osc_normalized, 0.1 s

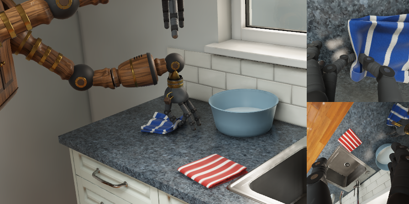R 686 31 445, 0 0 -100, 0 100 0, 126, tips 0 -75 145, 23 74 147, 0 74 147, -23 74 147. L 676 320 25, -1 0 -100, -89 46 1, 1, tips 0 9 145, 23 -77 145, 0 -10 147, -23 -78 145. Camera 682 -1374 718, -5 94 -34, 100 3 -8

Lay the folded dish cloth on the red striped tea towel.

[0.000, 0.000, 0.000, 0.000, 0.000, 0.000, -1.00, 0.000, 0.000, 0.000, 0.000, 0.000, 0.000, 0.000, 0.000, 0.000, 0.000, 0.000, 0.000, 0.021, -0.048, 0.061, -0.003, -0.019, -0.097, 1.00, 0.000, 0.000, 0.000, 0.000, 0.000, 0.000, 0.000, 0.000, 0.000, 0.000, 0.000, 0.000]
